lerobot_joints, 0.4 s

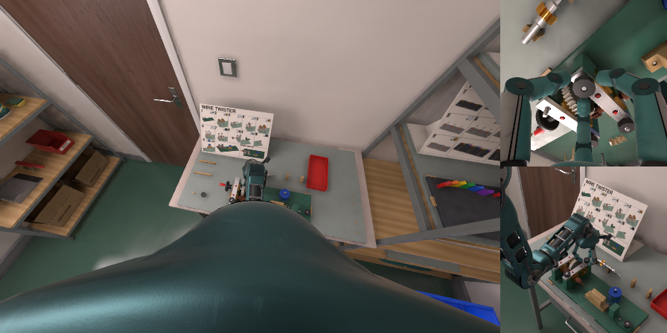R joints -1 2 101 8 -65 168, 461 18 127, 0 0 -100, -98 -21 0, 37, tips 0 -27 152, 23 13 152, -23 13 152. Torso joints 834. Base. Camera 96 4 912, 50 3 -87, 7 -100 0
{"j1.pos": -0.6, "j2.pos": 2.5, "j3.pos": 101.4, "j4.pos": 7.9, "j5.pos": -64.7, "j6.pos": 167.8, "grip.pos": 25, "thumb_x.pos": 0.0, "thumb_y.pos": -26.7, "thumb_z.pos": 152.4, "index_x.pos": 23.1, "index_y.pos": 13.4, "index_z.pos": 152.0, "middle_x.pos": -23.0, "middle_y.pos": 13.3, "middle_z.pos": 151.9, "t1.pos": 834.0, "forward.pos": 0.0, "left.pos": 0.0, "turn_left.pos": 0.0}

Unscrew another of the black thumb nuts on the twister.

{"j1.pos": -0.7, "j2.pos": 2.5, "j3.pos": 101.4, "j4.pos": 7.6, "j5.pos": -64.7, "j6.pos": 168.2, "grip.pos": 20, "thumb_x.pos": 0.0, "thumb_y.pos": -21.7, "thumb_z.pos": 152.4, "index_x.pos": 20.1, "index_y.pos": 11.4, "index_z.pos": 152.0, "middle_x.pos": -20.0, "middle_y.pos": 11.3, "middle_z.pos": 151.9, "t1.pos": 834.0, "forward.pos": -0.1, "left.pos": 0.0, "turn_left.pos": 0.0}
